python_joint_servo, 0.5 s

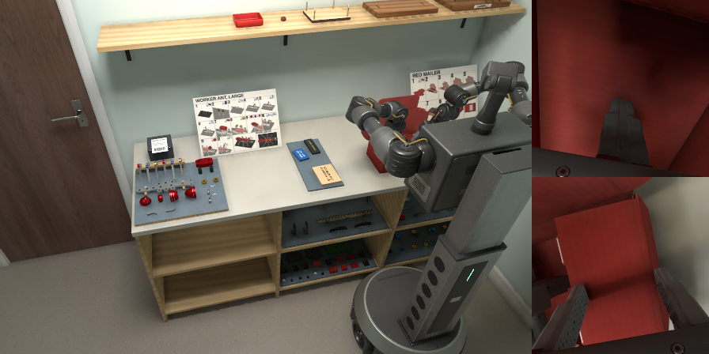R joints 101 32 -112 125 -58 -20 3, 484 -151 912, 30 23 -93, -4 -97 -25, 66. L joints 86 0 -107 84 -65 -2 81, 495 -25 816, 0 -14 -99, 100 -4 1, 0. Torso joints 719. Base. Camera -801 983 2037, 72 -20 -66, -27 -96 0
right.servo_j([1.756, 0.560, -1.959, 2.189, -1.007, -0.346, 0.054])
right.gripper.move(0.066)
left.servo_j([1.496, 0.004, -1.862, 1.462, -1.136, -0.027, 1.414])
left.gripper.move(0.000)
torso.move(0.719)
base.move(0.000, 0.000, 0.000)

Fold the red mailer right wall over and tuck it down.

right.servo_j([1.637, 0.707, -1.930, 2.171, -0.834, -0.378, -0.150])
right.gripper.move(0.073)
left.servo_j([1.482, 0.001, -1.872, 1.445, -1.127, -0.029, 1.401])
